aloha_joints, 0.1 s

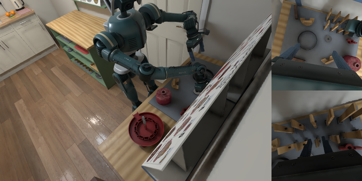R joints 76 -2 -89 49 57 -68 59, 637 23 926, 42 -1 -91, -3 -100 0, 34. L joints 65 50 -57 123 61 -98 60, 462 200 1064, 42 -1 -91, -3 -100 0, 110. Torso joints 459. Base. Camera 758 -596 1701, -52 38 -76, 73 67 -16
[1.131, 0.875, -0.992, 2.149, 1.059, -1.709, 1.044, 1.00, 1.325, -0.043, -1.548, 0.848, 0.990, -1.186, 1.032, 0.31, 0.459, 0.000, 0.000, 0.000]

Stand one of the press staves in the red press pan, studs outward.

[1.131, 0.875, -0.991, 2.149, 1.059, -1.708, 1.044, 1.00, 1.325, -0.043, -1.548, 0.848, 0.990, -1.186, 1.032, 0.00, 0.459, 0.000, 0.000, 0.000]
